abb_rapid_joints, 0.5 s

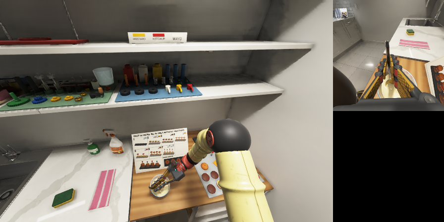R joints -1 12 37 112 60 74 18, 346 237 130, -39 82 -42, 90 43 0, 9. Torso joints 256. Base. Camera 64 189 866, 82 -3 -57, -4 -100 0
MoveAbsJ [-1.2,11.7,36.9,111.6,59.5,74.3,18.3], vmax, fine, tool0;
g_MoveTo 8.7;
Set_torso [256.4];
Set_base [0.0,0.0,0.0];

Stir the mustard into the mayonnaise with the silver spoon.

MoveAbsJ [-3.9,14.6,35.5,107.5,60.9,74.7,21.2], vmax, fine, tool0;
g_MoveTo 0.2;
Set_base [0.2,-0.1,0.0];
